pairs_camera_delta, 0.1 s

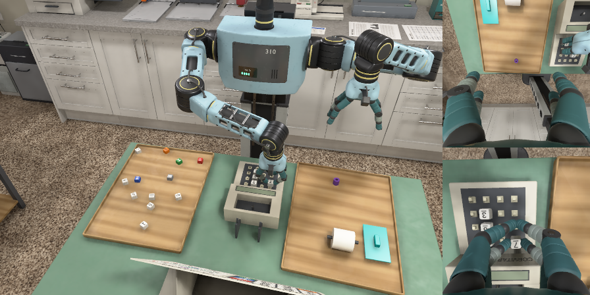R 169 97 1165, 9 58 81, 97 13 -20, 0, tips 19 -5 130, 19 6 130, -19 14 131, -19 -16 131. L 382 -81 998, 4 75 66, -97 -13 20, 112, tips 19 66 131, 19 -66 131, -19 -66 131, -19 66 131. Base. Camera 909, -4 -75 -66

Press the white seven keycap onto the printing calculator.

R: position x=-1 y=+0 z=+0 thumb thumb_x=+0 thumb_y=+8 thumb_z=-4 index index_x=+0 index_y=-14 index_z=-7 middle middle_x=+0 middle_y=-16 middle_z=-7 ring ring_x=+0 ring_y=+16 ring_z=-7 | L: position x=+0 y=+0 z=+0 | base forward=+0 left=+0 turn_left=+0.0
